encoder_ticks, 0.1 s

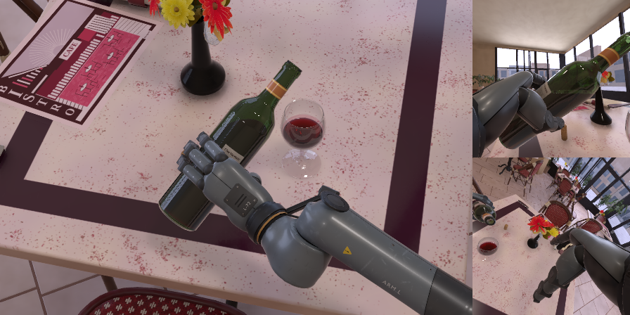R joints 50 57 -17 120 57 -105 48, 573 -222 366, 0 0 -100, 100 0 0, 96, tips 17 -13 122, 29 106 123, 6 107 125, -18 107 121. L joints 27 25 -17 83 87 -19 -20, 735 89 140, 45 -74 -50, -74 0 -67, 61, tips 18 -11 123, 27 -88 124, 6 -88 124, -16 -89 121. Torso joints 598. Camera 506 805 1099, 17 -59 -79, -97 -23 -3
2615,2697,1857,3410,2699,859,2592,96,17,-13,122,29,106,123,6,107,125,-18,107,121,2353,2329,1849,2997,3035,1834,1818,61,18,-11,123,27,-88,124,6,-88,124,-16,-89,121,598

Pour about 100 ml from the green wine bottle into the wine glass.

2613,2698,1859,3414,2700,858,2593,96,17,-13,122,29,106,124,6,107,125,-18,107,121,2339,2329,1855,3003,3048,1843,1757,46,21,-51,113,25,-67,123,6,-75,122,-17,-84,121,598
